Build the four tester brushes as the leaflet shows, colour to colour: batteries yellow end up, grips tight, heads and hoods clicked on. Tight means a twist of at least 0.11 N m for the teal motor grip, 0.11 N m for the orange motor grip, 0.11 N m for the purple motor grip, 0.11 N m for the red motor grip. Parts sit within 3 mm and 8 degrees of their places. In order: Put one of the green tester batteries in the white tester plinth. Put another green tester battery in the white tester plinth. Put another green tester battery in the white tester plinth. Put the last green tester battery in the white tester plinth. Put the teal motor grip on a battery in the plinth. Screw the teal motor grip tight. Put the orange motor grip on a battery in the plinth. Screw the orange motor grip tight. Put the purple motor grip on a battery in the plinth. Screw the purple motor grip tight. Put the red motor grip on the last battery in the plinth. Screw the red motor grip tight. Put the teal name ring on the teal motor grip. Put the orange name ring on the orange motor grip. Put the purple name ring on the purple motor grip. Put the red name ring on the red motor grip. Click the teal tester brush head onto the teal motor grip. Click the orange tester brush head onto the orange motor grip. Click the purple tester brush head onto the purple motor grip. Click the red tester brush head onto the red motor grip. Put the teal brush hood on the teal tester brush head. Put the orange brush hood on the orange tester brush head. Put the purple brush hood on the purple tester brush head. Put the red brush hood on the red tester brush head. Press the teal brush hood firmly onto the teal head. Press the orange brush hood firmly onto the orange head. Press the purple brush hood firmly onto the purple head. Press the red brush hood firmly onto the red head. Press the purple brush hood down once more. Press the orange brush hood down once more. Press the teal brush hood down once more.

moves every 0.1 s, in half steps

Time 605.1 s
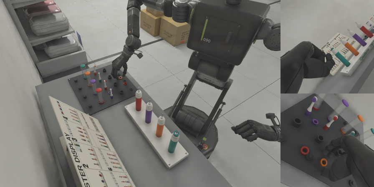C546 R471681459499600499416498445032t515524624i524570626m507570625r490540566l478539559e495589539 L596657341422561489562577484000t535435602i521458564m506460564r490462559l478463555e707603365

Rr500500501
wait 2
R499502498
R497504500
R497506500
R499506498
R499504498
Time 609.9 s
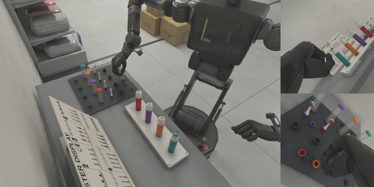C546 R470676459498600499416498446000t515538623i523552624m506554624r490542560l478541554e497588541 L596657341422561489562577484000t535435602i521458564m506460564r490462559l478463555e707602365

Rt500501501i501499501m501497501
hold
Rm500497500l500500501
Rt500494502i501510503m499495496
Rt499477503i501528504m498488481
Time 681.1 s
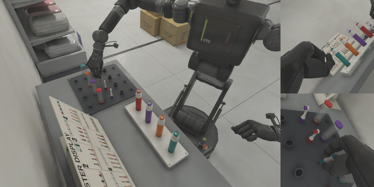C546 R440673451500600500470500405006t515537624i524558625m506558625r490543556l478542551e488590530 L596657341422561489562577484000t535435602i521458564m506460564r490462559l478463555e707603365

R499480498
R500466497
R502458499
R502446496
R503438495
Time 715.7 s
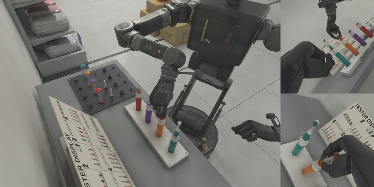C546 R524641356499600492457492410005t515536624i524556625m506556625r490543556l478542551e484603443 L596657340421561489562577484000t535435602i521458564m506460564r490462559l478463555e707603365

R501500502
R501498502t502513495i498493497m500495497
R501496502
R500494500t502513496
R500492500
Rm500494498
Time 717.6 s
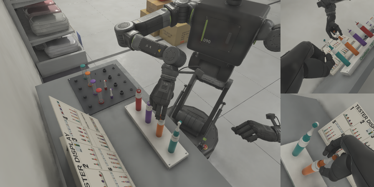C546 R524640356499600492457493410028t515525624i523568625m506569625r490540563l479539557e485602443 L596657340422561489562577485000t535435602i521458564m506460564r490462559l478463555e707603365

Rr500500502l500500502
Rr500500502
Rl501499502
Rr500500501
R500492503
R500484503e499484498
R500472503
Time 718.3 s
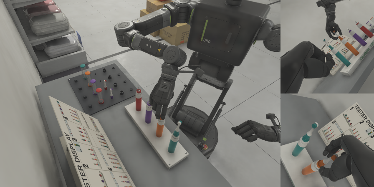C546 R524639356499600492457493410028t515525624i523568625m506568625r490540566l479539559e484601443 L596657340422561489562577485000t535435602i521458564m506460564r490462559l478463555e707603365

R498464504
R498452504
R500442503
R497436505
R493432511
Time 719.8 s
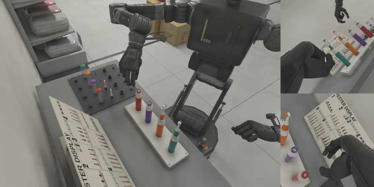C546 R492626389500600496464497407028t515525624i523568625m506568625r490540566l479539559e473594486 L596657340421561489562577484000t535435602i521458564m506460564r490462559l478463555e707603365

R422526572504492499500
R423530568504492499500
R427536565504494499500
R429544565
R437550562
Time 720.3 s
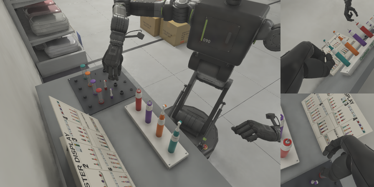C546 R473635406501600500470500405028t515525624i523568625m506568625r490540566l479539559e477594509 L596657340422561489562577484000t535435602i521458564m506460564r490462559l478463555e707603365

R444558561
R458564550
R471568534
R484566518
R491560508
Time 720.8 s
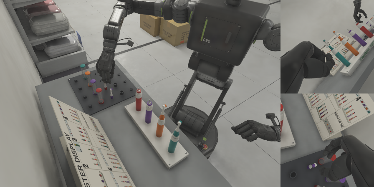C546 R463652418501600500470500405028t515525624i523568625m506568625r490540566l479539559e481594518 L596657341422561489562577484000t535435602i521458564m506460564r490462559l478463555e707603365

R497550500
R500542497
R502534499
R502524499
R500514500
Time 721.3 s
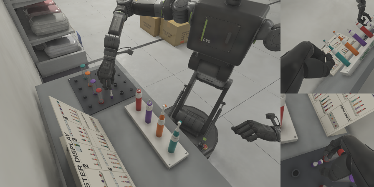C546 R462662418501600500470500405028t515525624i523568625m506568625r490540566l479539559e481597517 L596657340422561489562577484000t535435602i521458564m506460564r490462559l478463555e707603365

R500506500
hold
hold
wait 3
R500500497
hold
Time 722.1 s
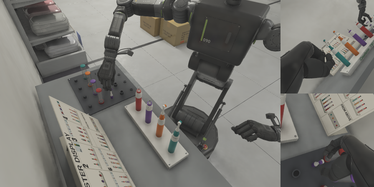C546 R462663417501600500470500405028t515525624i523568625m506568625r490540566l479539559e481597517 L596657340422561489562577484000t535435602i521458564m506460564r490462559l478463555e707603365

hold
hold
R499504498e497494497
R497510500
R497516500
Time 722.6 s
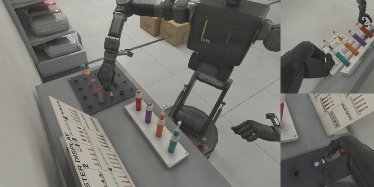C546 R462665417501600500469500405028t515525624i523568625m506568625r490540566l479539559e480597516 L596657340422561489562577484000t535435602i521458564m506460564r490462559l478463555e707603365

R498522501
R498526501
R500528500
R499532498
R499534498
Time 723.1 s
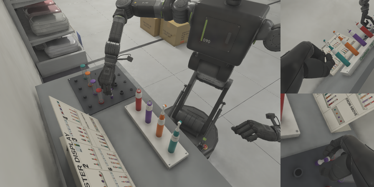C546 R462673417501600500470500405028t515525624i523568625m506568625r490540566l479539559e480599515 L596657340422561489562577484000t535435602i521458564m506460564r490462559l478463555e707603365

R502532499
R502526499
R500522500
R499518498
R499514498
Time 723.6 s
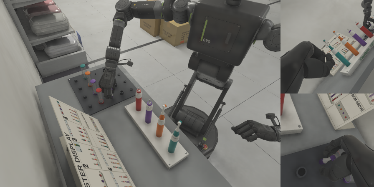C546 R462679417501600500470500405028t515525624i523568625m506568625r490540566l479539559e479601513 L596657340422561489562577484000t535435602i521458564m506460564r490462559l478463555e707603365

R499510498
hold
R500500500
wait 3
R503498500t500503500i500497500m500498500
Rt500505500i500495500m500496500
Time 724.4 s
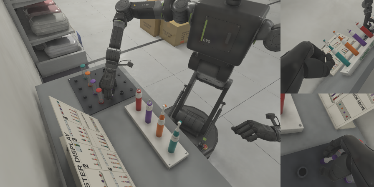C546 R462680417501600500470500405025t515527624i523567625m506567625r490540566l479539559e479602512 L596657340422561489562577484000t535435602i521458564m506460564r490462559l478463555e707603365

Ri500495500m500496500
Rt500504500i500495500m500496500
Rt500504500i500495500m500496500
Rt500504500i500495500m500496500
Rt500504500i500494500m500495500
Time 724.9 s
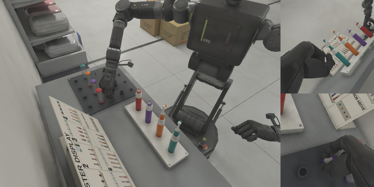C546 R462680417501600500470500405012t515533624i524559626m506561625r490540566l479539559e479602512 L596657340422561489562577484000t535435602i521458564m506460564r490462559l478463555e707603365

Rt500504500i500494500m500495500
Rt500504500i500500499m500501500
Rt500503499i499497499m500499499
Rt501508497i499495498m500496498r500500498l500501498
Rt502513495i499491497m499492497r500500497l500500497
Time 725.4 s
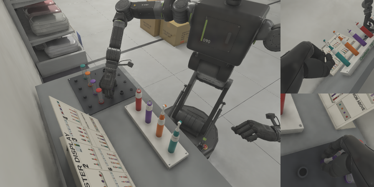C546 R462680417501600500470500405007t515536624i524557626m507560625r490540565l479539558e479602512 L596657340422561489562577484000t535435602i521458564m506460564r490462559l478463555e707603365

Rr500500497l501500497
Ri498492497m499492497r500500497l501500497
Rt501512496m500493497r500500497
Rr500500497l500500498
Rr500500497l500500498
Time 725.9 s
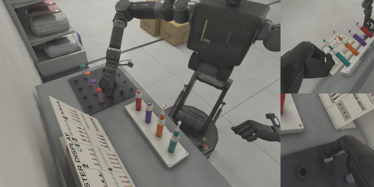C546 R462680417501600500470500405006t515537624i524556625m506558625r490540560l479539554e479602512 L596657340422561489562577484000t535435602i521458564m506460564r490462559l478463555e707603365

hold
R500496500r500501497l500501498
R500492500
R500486500
R500484500
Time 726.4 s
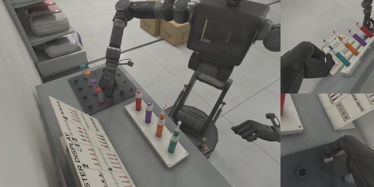C546 R462678417501600500469500405006t515537624i524556625m506558625r490541557l479540552e479601513 L596657340422561489562577484000t535435602i521458564m506460564r490462559l478463555e707603365

R500482500r499501499l500501499
R500482500
R498482501
R499484498r500502499l500501500
R499486498
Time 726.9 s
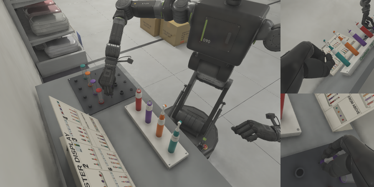C546 R462674417501600500469500405005t515537624i524556625m506558625r490543556l478542551e480600514 L596657340422561489562577484000t535435602i521458564m506460564r490462559l478463555e707603365

R500488497
R500492500
R500496500
hold
hold
R500490500
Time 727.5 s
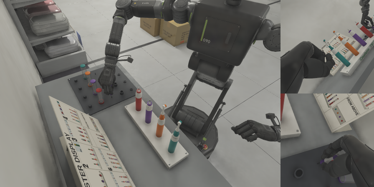C546 R462673417501600500470500405005t515537624i524556625m506558625r490543556l478542551e480599514 L596657340422561489562577484000t535435602i521458564m506460564r490462559l478463555e707603365

R500480500
R498466501
R500456503
R500444500
R503436497
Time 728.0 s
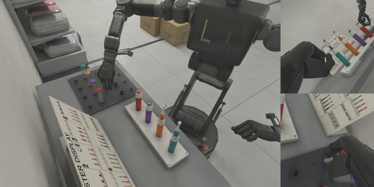C546 R462660417500600500469500405005t515537624i524556625m506558625r490543556l478542551e480596517 L596657340422561489562577484000t535435602i521458564m506460564r490462559l478463555e707603365

R509424495
R519414492500504500500
R538414487498510501500
R557418482498516501500
R569422474500520503500
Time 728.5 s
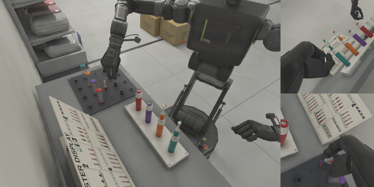C546 R472641414499600499461498408005t514537624i524556625m506558625r490543556l478542551e480593517 L596657340422561489562577484000t535435602i521458564m506460564r490462559l478463555e707603365

R570428466500520503500e480494457
R573442451498514501500
R574458439498510501500
R576476428
R573490422
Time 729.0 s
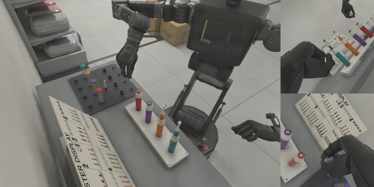C546 R491629400497600498452497412005t514537624i524555625m506558625r490543556l478542551e474594499 L596657340422561489562577484000t535435602i521458564m506460564r490462559l478463555e707603365

R571498419
R568500422
R561500427e505502392
R555500432
R546500442
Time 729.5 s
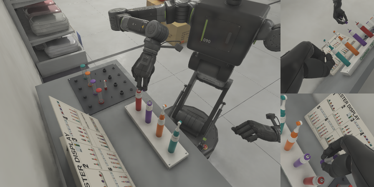C546 R508629380498600498452497412005t514537624i524555625m506558625r490543556l478542551e474596469 L596657340422561489562577484000t535435602i521458564m506460564r490462559l478463555e707602365

R539508453
R526518469
R514528486
R503528497
R500518503t503512496m500493497
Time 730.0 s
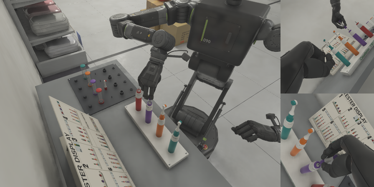C546 R513635374497600498452497412005t514537624i524555625m506558625r490543556l478542551e477599459 L596657340422561489562577485000t535435602i521458564m506460564r490462559l478463555e707603365

R498510504
hold
hold
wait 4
R498498504
hold
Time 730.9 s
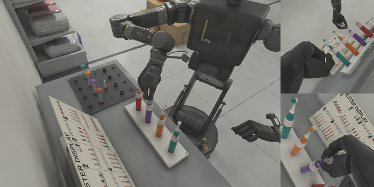C546 R513636375498600498453497412005t515537624i524555625m506558625r490543556l478542551e477600460 L596657340422561489562577485000t535435602i521458564m506460564r490462559l478463555e707603365

hold
R498498501
hold
hold
R498500501
R498502501
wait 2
R497500503
hold
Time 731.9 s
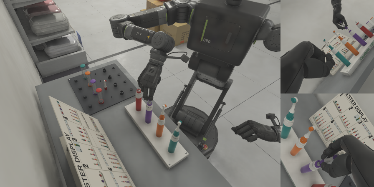C546 R512636375498600498453497412005t515537624i524555625m506558625r490543556l478542551e477600460 L596657340421561489562577485000t535435602i521458564m506460564r490462559l478463555e707603365

hold
hold
R498500501
R500502500
R501502502
R500502503
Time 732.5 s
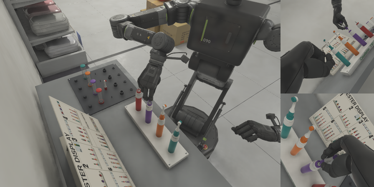C546 R512637375498600498452497412005t515537624i524555625m506558625r490543556l478542551e477601460 L596657340421561489562577485000t535435602i521458564m506460564r490462559l478463555e707603365

R500502503
hold
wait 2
R498500501
R498502501
R498504501
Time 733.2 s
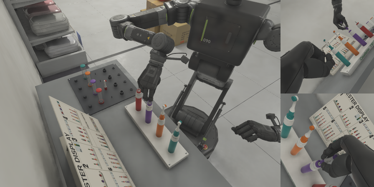C546 R512637375497600498452497412005t515537624i524555625m506558625r490543556l478542551e477601460 L596657340421561489562577484000t535435602i521458564m506460564r490462559l478463555e707603365

R498506501
R498508501
R498508501
R498510501
R498510501
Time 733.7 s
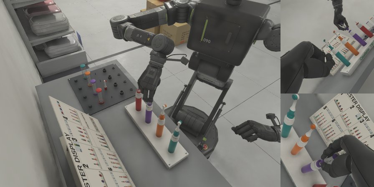C546 R512639375498600498452497412005t515537624i524555625m506558625r490543556l478542551e477602460 L596657340421561489562577484000t535435602i521458564m506460564r490462559l478463555e707603365

R498508501
hold
hold
R497506503t503519493i498490496m499490495
R497508503t503522492i497489496m499489495
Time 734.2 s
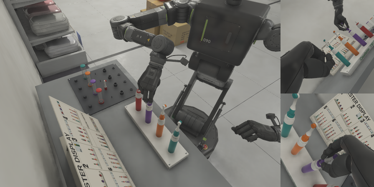C546 R512640375498600498452497412005t515537624i524555625m506558625r490543556l478542551e477602460 L596657340421561489562577484000t535435602i521458564m506460564r490462559l478463555e707603365

R497508503t503522491
R497510503m500489494
R495510504
R495512504i498488495
hold
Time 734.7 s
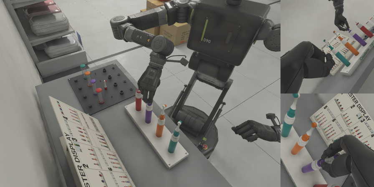C546 R512640375497600497453496412004t515538624i524555625m505558624r490543556l478542551e477603461 L596657340421561489562577484000t535435602i521458564m506460564r490462559l478463555e707603365

R495514504
R497514503
R497516503e498500501
R496516501
hold
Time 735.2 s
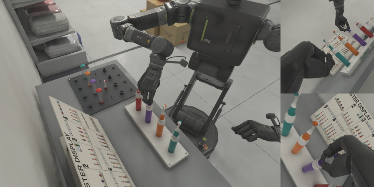C546 R512642375497600497453496412003t515538623i524554625m506558624r490543556l478542551e477603461 L596657340421561489562577484000t535435602i521458564m506460564r490462559l478463555e707603365

R494512502
R495514504
R495516504
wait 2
R494512502t501519492i497491496m500489495
R496510501t501517494i497492497m500490497
R496508501t501515494m500491496
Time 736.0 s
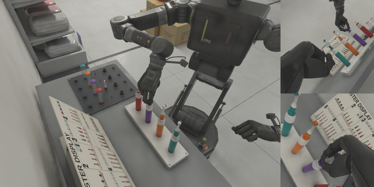C546 R512642375497600497453496412003t515538623i524554625m506558624r490543556l478542551e477603461 L596657340421561489562577484000t535435602i521458564m506460564r490462559l478463555e707603365

R494504502t501514495i498493498m500492497
R494502502
R494500502t501513496
R496498501
R494496502t500513496
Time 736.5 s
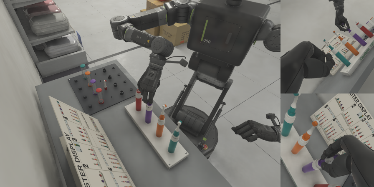C546 R512641375498600498453497412005t515537624i524555626m506558625r490543556l478542551e477602461 L596657340421561489562577484000t535435602i521458564m506460564r490462559l478463555e707603365

R495494504i498493497
R495494504
Rt500512496
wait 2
Rt500506498i499496498m500496498
Rt500501500i500499500m500499500
Rt500499500i500501500m500501500
Rt500499500i500501500m500502500
Rt500498500i499502500m500502500
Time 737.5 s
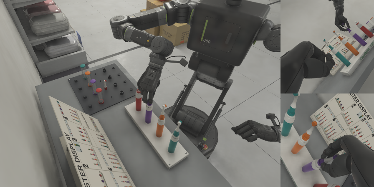C546 R512641375498600498453497412009t515535624i524558626m506560625r490543556l478542551e477602461 L596657340422561489562577484000t535435602i521458564m506460564r490462559l478463555e707603365

Rt500497500i499502500m500503500
Rt500491500i500511499m500508500r500498504l501498502
R498498501i500513499l500499503
Ri500509499r500498507l501498506
Ri500501500r500500504l500499504
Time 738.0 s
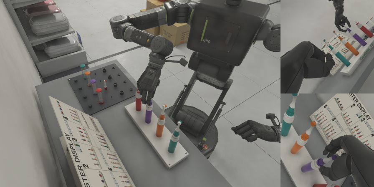C546 R512641375498600498452497412028t515526624i524570625m506568625r490541560l478540555e477602461 L596657340421561489562577484000t535435602i521458564m506460564r490462559l478463555e707603365

Rm501500500r500500503
Rr500500502l500500502
Rr500500502
Rr500500502
Rl500500501
Rr500499501
hold
R498494501l501500501
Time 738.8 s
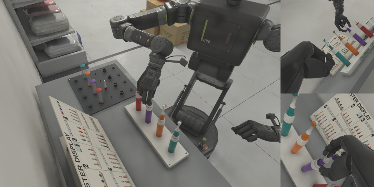C546 R512641375498600498452497412028t515526624i524568625m507568625r490540566l478539559e477602461 L596657340421561489562577485000t535435602i521458564m506460564r490462559l478463555e707603365

R500486503
R500474503
R498466501
R498456501
R498448501
